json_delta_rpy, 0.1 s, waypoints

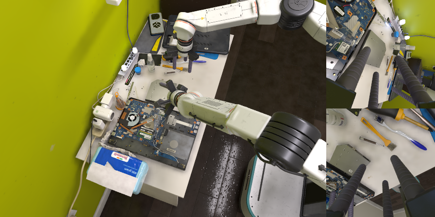R 787 -253 850, -1 9 -100, 5 -99 -9, 70. L 815 -80 861, 60 -43 -68, 54 -40 74, 70. Camera 594 423 1805, 19 -40 -90, -94 -34 -5

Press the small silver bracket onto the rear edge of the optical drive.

{"right": {"position": {"x": 0.0, "y": -1.1, "z": -0.4}, "rotation": {"roll": 0.1, "pitch": 0.1, "yaw": 0.3}}, "left": {"position": {"x": -0.5, "y": -0.9, "z": 0.4}, "rotation": {"roll": 0.2, "pitch": 0.6, "yaw": 0.0}}}
